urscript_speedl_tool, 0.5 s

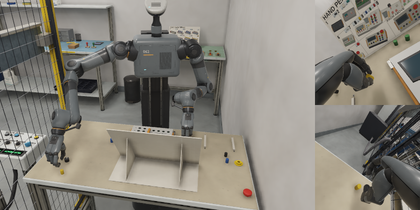R -472 793 947, 0 100 0, -18 0 -98, 14, tips 17 25 108, 26 67 109, 6 43 75, -13 40 66. L 150 794 1167, 0 100 -1, 6 1 100, 7, tips 17 -35 123, 25 -59 124, 6 -57 124, -14 -43 56. Camera 863, 0 45 89, 100 0 0

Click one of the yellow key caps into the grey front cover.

speedl(in_tool([0.000, 0.000, 0.001, 0.00, 0.00, 0.00]), a=5) # right
rq_move(217) # right
set_thumb([0.000, 0.000, 0.000]) # right
set_index([0.000, 0.000, 0.000]) # right
set_middle([0.000, 0.000, 0.000]) # right
set_ring([0.000, 0.000, 0.000]) # right
speedl(in_tool([0.122, 0.125, -0.014, 0.00, 0.00, 0.17]), a=5) # left
rq_move(255) # left
set_thumb([0.000, 0.000, 0.000]) # left
set_index([0.000, 0.000, 0.000]) # left
set_middle([0.000, 0.000, 0.000]) # left
set_ring([0.000, 0.000, 0.000]) # left
